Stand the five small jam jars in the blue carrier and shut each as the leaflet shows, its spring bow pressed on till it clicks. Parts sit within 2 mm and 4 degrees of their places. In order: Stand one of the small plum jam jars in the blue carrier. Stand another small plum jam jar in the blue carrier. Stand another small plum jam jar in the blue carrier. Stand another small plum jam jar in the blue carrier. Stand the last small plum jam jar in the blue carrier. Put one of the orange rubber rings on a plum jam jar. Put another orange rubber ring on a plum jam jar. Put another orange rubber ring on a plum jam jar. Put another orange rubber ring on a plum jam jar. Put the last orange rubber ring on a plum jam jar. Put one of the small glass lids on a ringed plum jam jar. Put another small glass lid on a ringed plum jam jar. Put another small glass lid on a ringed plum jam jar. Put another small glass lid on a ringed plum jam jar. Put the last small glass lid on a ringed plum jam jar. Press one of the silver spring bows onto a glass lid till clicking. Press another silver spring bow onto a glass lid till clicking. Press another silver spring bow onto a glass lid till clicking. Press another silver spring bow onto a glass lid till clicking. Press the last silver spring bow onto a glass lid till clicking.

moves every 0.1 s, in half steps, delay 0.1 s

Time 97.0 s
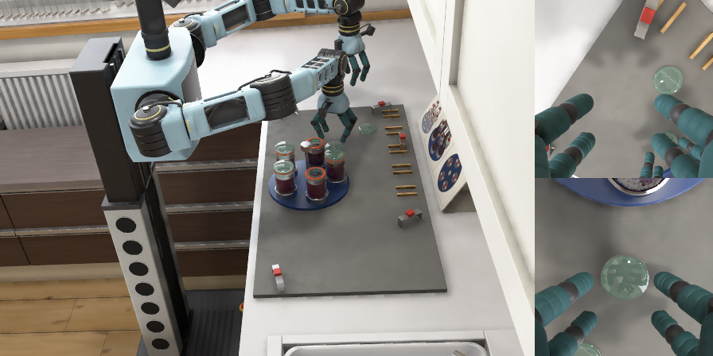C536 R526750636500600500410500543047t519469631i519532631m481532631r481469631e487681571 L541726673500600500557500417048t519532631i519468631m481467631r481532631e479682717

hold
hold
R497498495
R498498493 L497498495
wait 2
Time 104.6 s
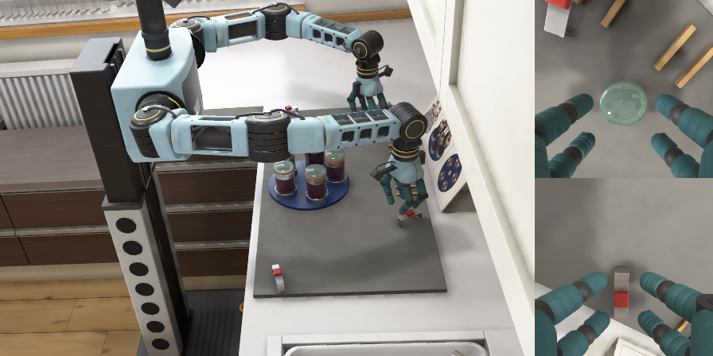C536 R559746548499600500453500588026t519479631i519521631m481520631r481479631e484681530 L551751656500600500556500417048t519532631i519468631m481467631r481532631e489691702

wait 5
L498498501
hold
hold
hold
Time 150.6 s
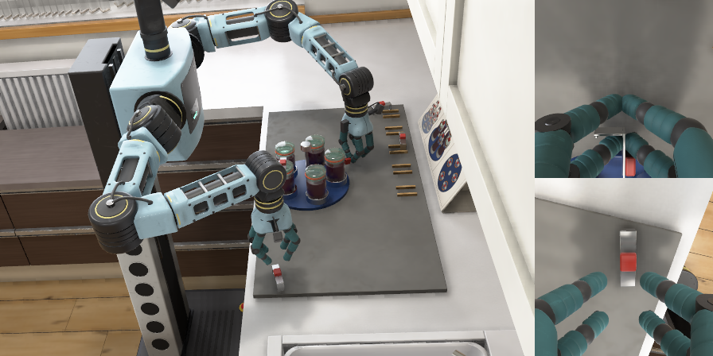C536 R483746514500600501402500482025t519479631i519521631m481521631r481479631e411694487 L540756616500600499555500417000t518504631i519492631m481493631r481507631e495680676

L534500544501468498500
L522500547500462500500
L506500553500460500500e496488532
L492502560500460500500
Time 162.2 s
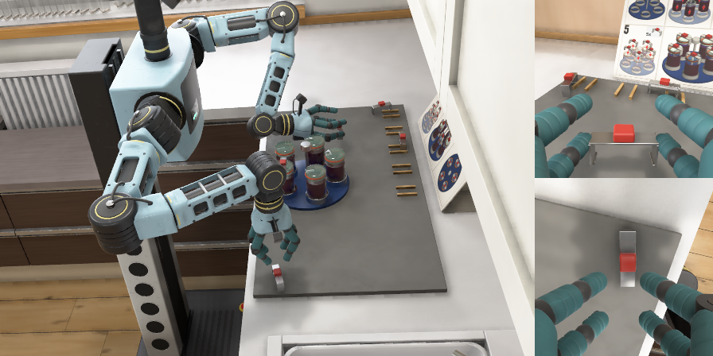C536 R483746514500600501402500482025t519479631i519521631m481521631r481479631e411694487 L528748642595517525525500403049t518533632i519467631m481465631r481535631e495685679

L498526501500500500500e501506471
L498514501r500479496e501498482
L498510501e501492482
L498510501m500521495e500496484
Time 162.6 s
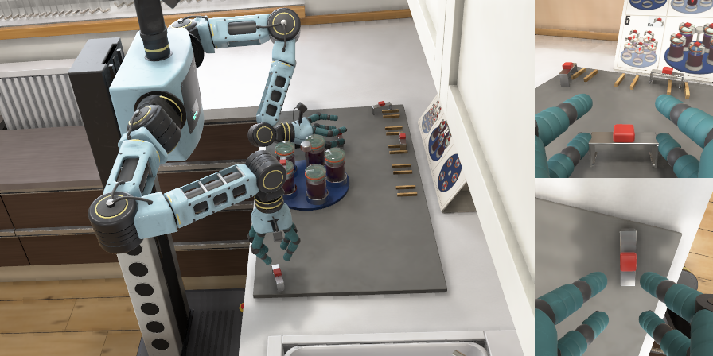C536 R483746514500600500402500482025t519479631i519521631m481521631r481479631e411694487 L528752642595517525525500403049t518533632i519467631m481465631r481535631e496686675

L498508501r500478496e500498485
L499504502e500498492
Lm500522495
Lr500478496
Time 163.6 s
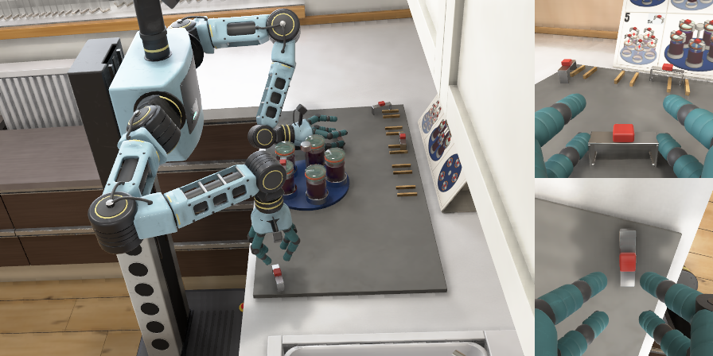C536 R483746514500600501402500482025t519479631i519521631m481521631r481479631e411694487 L527753641595517525525500403066t518542631i519459631m481464631r481535631e496685673

Lm500502500r500498500
Lm500501500r500500501
Lm500499500r500502500
Lm500497500r500503500
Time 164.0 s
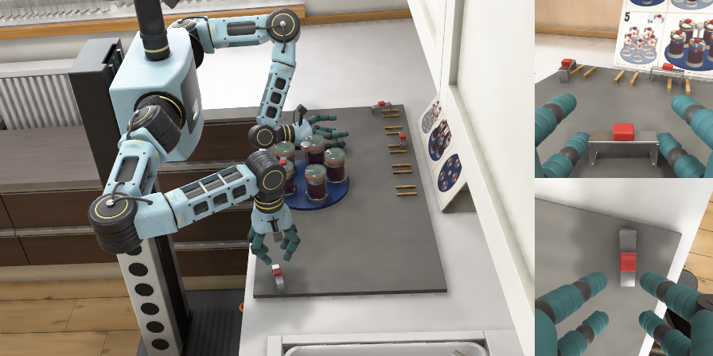C536 R483746514500600501402500482025t519479631i519521631m481521631r481479631e411694487 L528753642595518525525500403075t518546631i519454631m481464631r481537632e496685673

Lm500495500r500505500
Lm500493500r500507500
Lm500493500r500507499
hold
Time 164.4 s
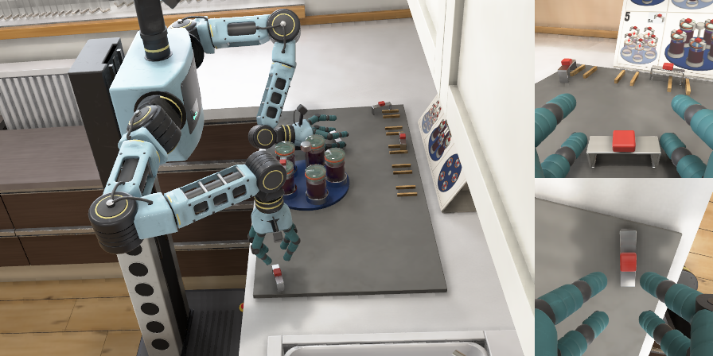C536 R483746514500600501402500482025t519479631i519521631m481521631r481479631e411694487 L528753642595518525525500403075t518546631i519454631m481458631r481542632e496685673

hold
hold
L493488502499500502500e499484496
L487466501498500506500e498460501
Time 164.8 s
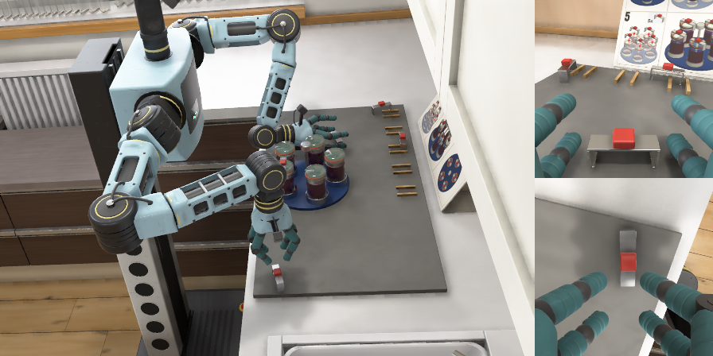C536 R483746514500600501402500482025t519479631i519521631m481521631r481479631e411694487 L528753642595518525525500403075t518546631i519454631m481455631r481546631e496685673

L482446497498500508500
L478436496497500510500
L482448499496500515500
L491468502493500525500
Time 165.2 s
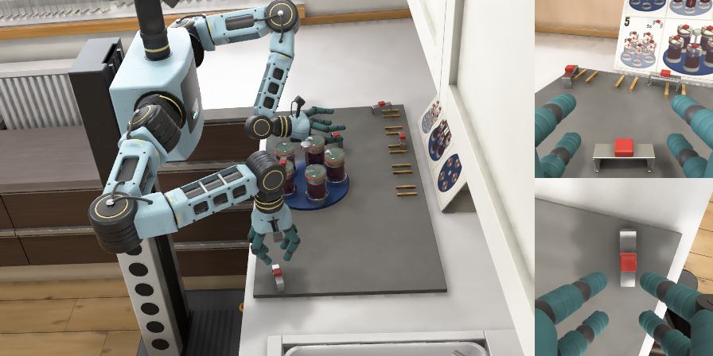C536 R483746514500600501402500482025t519479631i519521631m481521631r481479631e411694487 L525746641594522524525500403075t518546631i519454631m481455631r481546631e495677674

L501486504491500535500
L505496503489500541500
L503498503489500542500
L503498503489500541500
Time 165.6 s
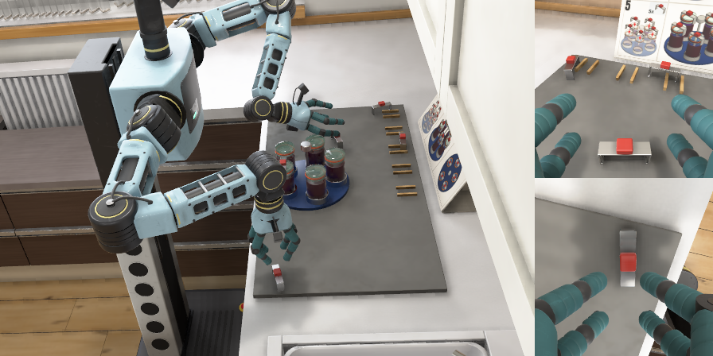C536 R483746514500600501402500482025t519479631i519521631m481521631r481479631e411694487 L525742641587544523525500403075t518546631i519454631m481455631r481546631e492668686

L503498503489500541500
L503498503489500541500
L503498503489500542500
L505498503489500542500
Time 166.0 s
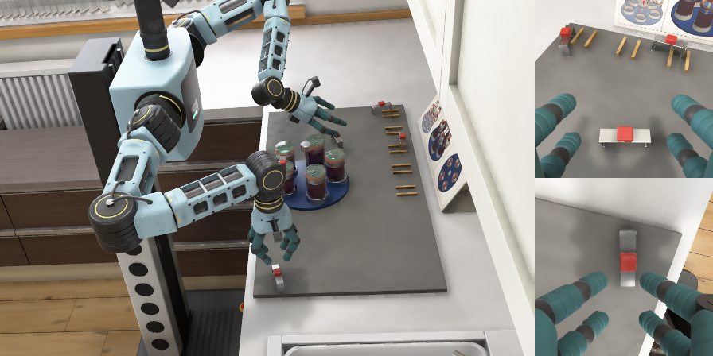C536 R483746514500600501402500482025t519479631i519521631m481521631r481479631e411694487 L525743641575563520526500403075t518546631i519454631m481455631r481546631e489666694

L505498503489500542500
L505500503487500542500
L505500503487500542500
L505500503487500540500
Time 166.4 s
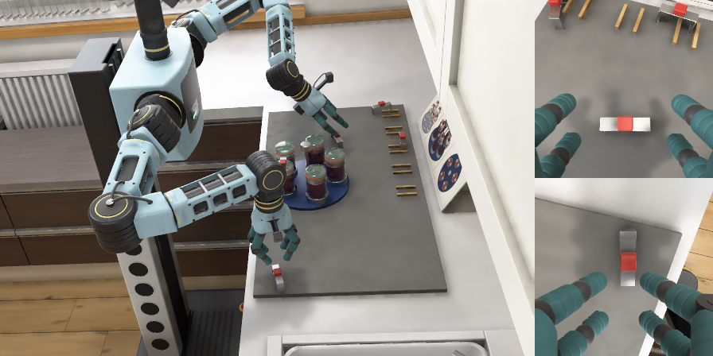C536 R483746514500600501402500482025t519479631i519521631m481521631r481479631e411694487 L526743641556581515526500403075t518546631i519454631m481455631r481546631e486665701

L505500503489500541500
L505500503489500541500
L505500503489500542500
L505500503489502542500
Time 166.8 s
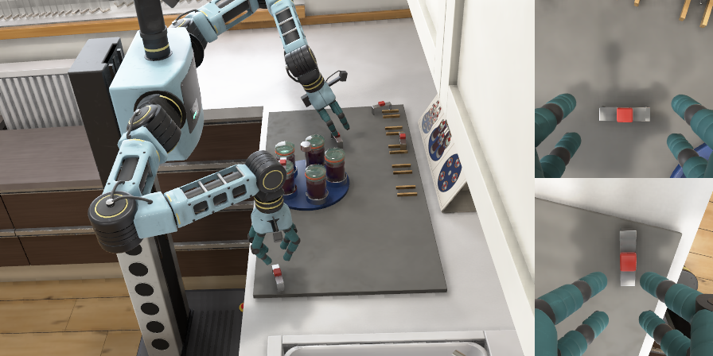C536 R483746514500600501402500482025t519479631i519521631m481521631r481479631e411694487 L526744642534594509526500403075t518546631i519454631m481455631r481546631e484667705

L505500503489500542500e508516494
L505500503489500541500
L503502503489500532500
L499500502493500519500
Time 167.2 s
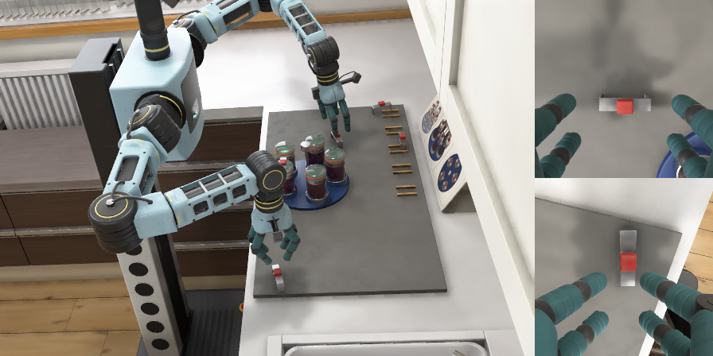C536 R483746514500600500402500482025t519479631i519521631m481521631r481479631e411694487 L527744642506600502525500403075t518546631i519454631m481455631r481546631e486671704

L499500502
L497500503499500502500
hold
hold
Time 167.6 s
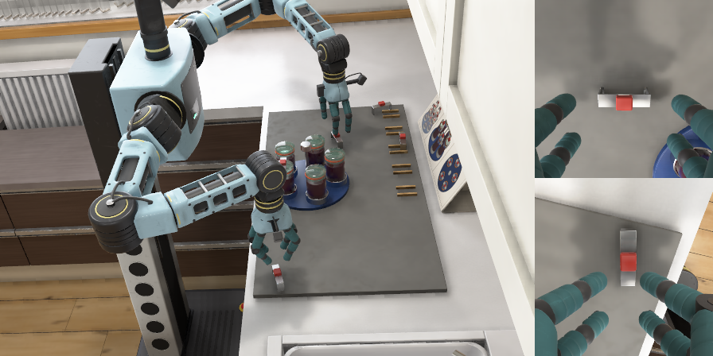C536 R483746514500600501402500482025t519479631i519521631m481521631r481479631e411694487 L527744642500600500525500403075t518546631i519454631m481455631r481546631e486671704

L499500502500494500500t500489500i500512500m500511500r500488500
L500500500500486500500
L499500498500474500500t500489500i500512500m500511500r500488500
L499500498500466500500t500488500i500512500m500511500r500488500
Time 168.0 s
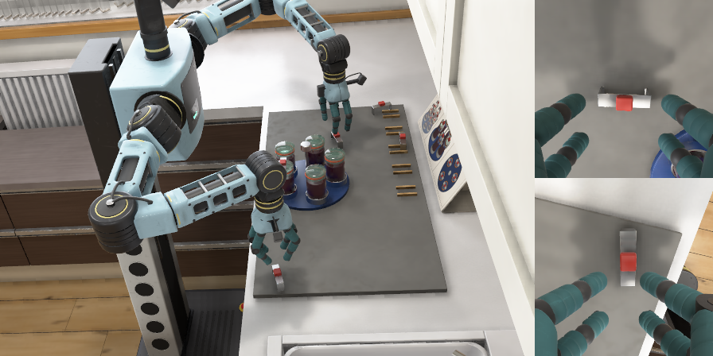C536 R483746514500600500402500482025t519479631i519521631m481521631r481479631e411694487 L527744641500600500532500405054t518535631i519465631m481464632r481535631e486671704

L499500498500460500500t500488500i500512500m500512500r500488500
L501500498500458500500t500492500i500508500r500492500
L501500498500456500500t500495499i500507499m500507499r500493499
L501500498501456498500t500497500i500505500m500505500r500496500
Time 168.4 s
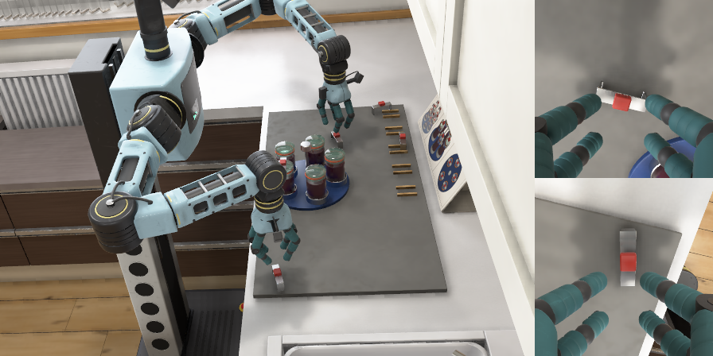C536 R483746514500600501402500482025t519479631i519521631m481521631r481479631e411694487 L528745641500600500552500415033t518524631i519475631m481475632r481525631e487671703

L501502498501456498500t500497499i500504499m500505499r500496499e502492492
L499502498500456500500t500494498i500508498m500509497r500492498
L499502498500456500500t500499500i500501500m500501500r500499500
L499500498500456500500t500501501i500499501r500501501
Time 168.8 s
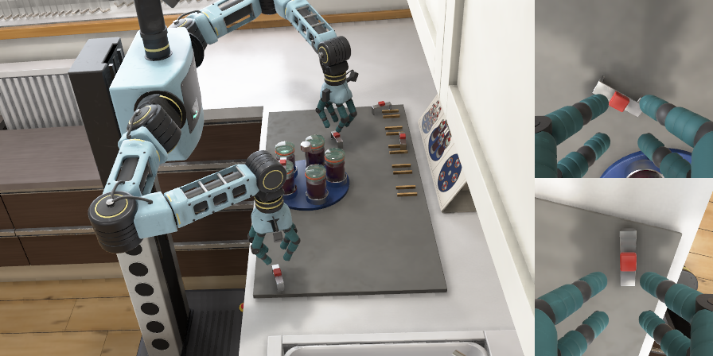C536 R483746514500600500402500482025t519479631i519521631m481521631r481479631e411694487 L528745640500600500573500432021t518519630i519481630m481482630r481519630e487670702

L501500498500456500500
L501500498498456499500
L501502498498456499500
L499500498500456500500
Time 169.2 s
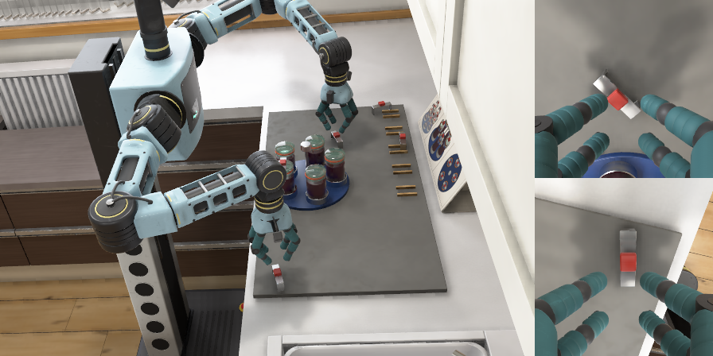C536 R483746514500600501402500482025t519479631i519521631m481521631r481479631e411694487 L528745639500600500589500454025t518521631i519480631m481480631r481521631e487670701

L499500498500456500500
L499500498500458500500
L501502498500458500500e501490490
L501500498500456500500
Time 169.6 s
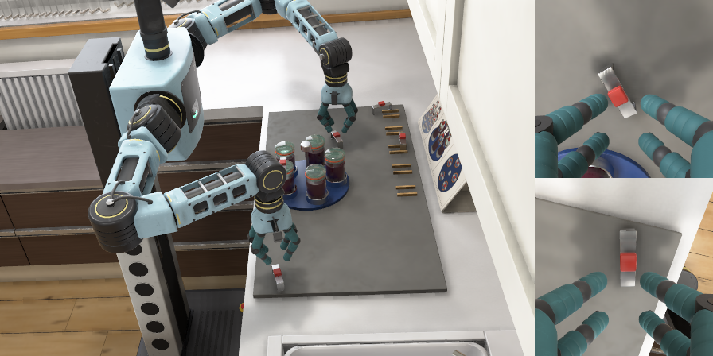C536 R483746514500600501402500482025t519479631i519521631m481521631r481479631e411694487 L528746639500600500598500479025t518521631i519479631m481480631r481521631e487670700

L501500498500456500500
L499500496500456500500
L499500498500458500500
L501500498500462500500
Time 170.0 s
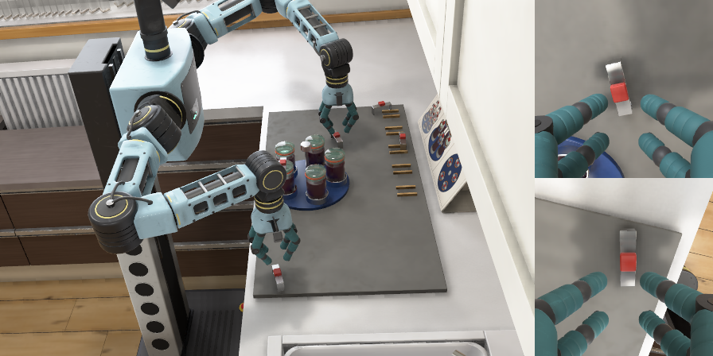C536 R483746514500600501402500482025t519479631i519521631m481521631r481479631e411694487 L529746638500600500600500506025t518521631i519479631m481480631r481521631e488668699

L500500500500468500500
L500500500500476500500
hold
hold
